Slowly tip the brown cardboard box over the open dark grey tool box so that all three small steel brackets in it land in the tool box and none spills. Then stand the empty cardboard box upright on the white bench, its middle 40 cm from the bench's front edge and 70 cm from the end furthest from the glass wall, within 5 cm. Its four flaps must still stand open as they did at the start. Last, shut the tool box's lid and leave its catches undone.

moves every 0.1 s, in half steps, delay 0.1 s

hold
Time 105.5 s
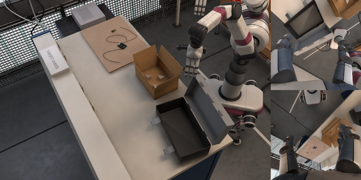C553 R588778624500600500473500404126t500425645i523574647m500574647r477574647e646738675 L561779498500600500527500596126t500576645i523426647m500426647r477426647e613738555

Lt500502499i500498499m500498499r500498499
Lt500510494i500490495m500490495r500490495
Lt500519487i500480489m500480489r500480489
Lt500524482i500475484m500475484r500475484
Lt500520484i500480486m500480486r500480486
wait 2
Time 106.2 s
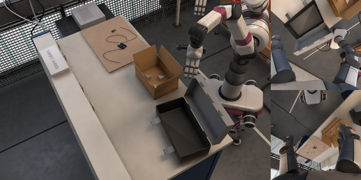C553 R588778624500600500473500404126t500425645i523574647m500574647r477574647e646738675 L561779498500600500527500596126t500596631i523403633m500403633r477403633e613738555

hold
L497502503t500499501i500501500m500501500r500501500
L490508518t500490509i500510506m500510506r500510506
R500502503 L477518536t500488510i500513508m500513508r500513508
R498506513499496501500 L461532563500504500500t500488510i500513508m500513508r500513508
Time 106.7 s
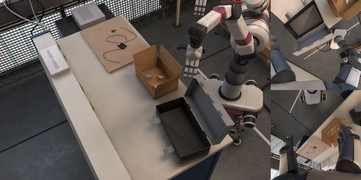C553 R588778623500600500473500404126t500425645i523574647m500574647r477574647e646738675 L560780499500600500527500596126t500600627i523401631m500401631r477401631e613738556

R498508521500492503500 L449544585500508500500t500487510i500511508m500511508r500511508
R498512530500488506500 L446552594500510500500t500489508i500506504m500506504r500506504
R499516537500486506500 L446556594500512500500t500493505i500505504m500505504r500505504
R499520545498484507500 L446558591501516501500t500496502i500502501m500502501r500502501
R497522555500480508500 L447560589501520501500t500493503i500504502m500504502r500504502e481530549
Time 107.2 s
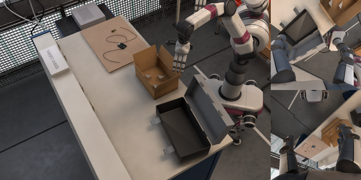C553 R587781631496600500483499402126t500425645i523574647m500574647r477574647e648738684 L545794523501600499535500594126t500584640i523416641m500416641r477416641e608744572

R496526562498476510500 L449560591501522501500t500498501i500504502m500504502r500504502
R497528566498474510500 L451562591500524500500t500495502
R497530572500474511500 L453566590500526500500t500490505i500505503m500505503r500505503
R497532575498472513500 L453568587501526501500t500483506i500508503m500508503r500508503e487520521
R497534578498470513500 L454570585501528501500i500507503m500507503r500507503e489510503
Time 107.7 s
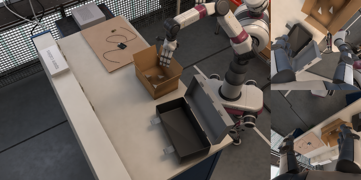C553 R586788646488599497503497400126t500425645i523574647m500574647r477574647e653741700 L533809544501600499552500585126t500578643i523420643m500420643r477420643e603751581

R497534581498468513500 L456572584501532501500t500508496i500498499m500498499r500498499e484514501
R496534582500468514500 L457576583501534501500e479520501
R496534582500468514500 L459578581501532501500e473528504
R496532573498468513500 L460580577501532501500
R497528564500470511500e523552561 L463584574501532501500
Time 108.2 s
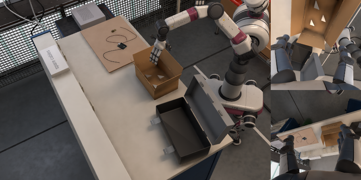C553 R585797667478597490533498406126t500425645i523574647m500574647r477574647e660752722 L521829567501600500574500567126t500579643i523421644m500421644r477421644e598757582

R498518544500478508500 L469584563501528501500i500499500m500499500r500499500
R500510523500486506500 L475578549501522501500
L484560529501512501500
L493542513
L496520504
